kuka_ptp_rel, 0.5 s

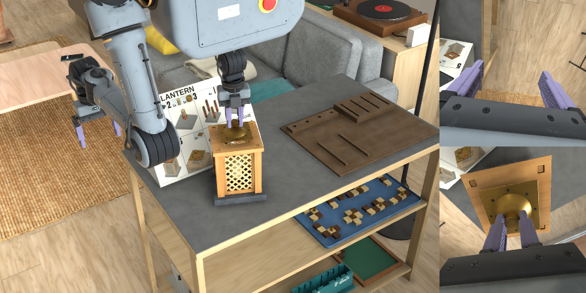R joints 55 29 -112 120 -70 -46 21, 189 -117 1085, 0 0 -100, -38 -93 0, 25. L joints -27 -2 6 127 4 -100 -10, 275 280 1131, 0 0 -100, 0 100 0, 94. Torso joints 783. Base. Camera -991 533 1966, 72 -36 -59, -48 -87 -5

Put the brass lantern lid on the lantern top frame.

R: PTP_REL {A1 -0.60, A2 0.07, A3 -0.24, A4 -1.22, A5 1.53, A6 -0.27, A7 -1.82}
R: GRIP(0.0)
